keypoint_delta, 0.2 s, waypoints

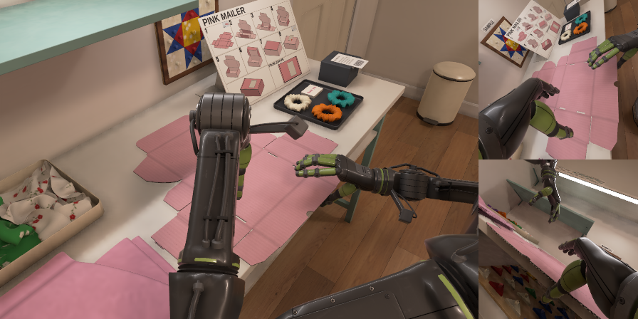R 176 577 590, -81 57 11, -57 -82 8, 96, tips 15 -12 123, 21 106 124, 4 106 125, -13 107 122, -28 104 102. L 1 448 495, 1 100 0, -5 0 -100, 84, tips 16 3 124, 21 -96 127, 4 -98 125, -12 -98 122, -28 -99 105. Base. Camera 596, 0 64 77, 100 0 0

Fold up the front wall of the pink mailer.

R499500500500500501500500501t500500500i500500500m500500500r500500500l500500500 L509532529484500506513500494t499500500i500496498m500502500r500501500l500501501 B500500500
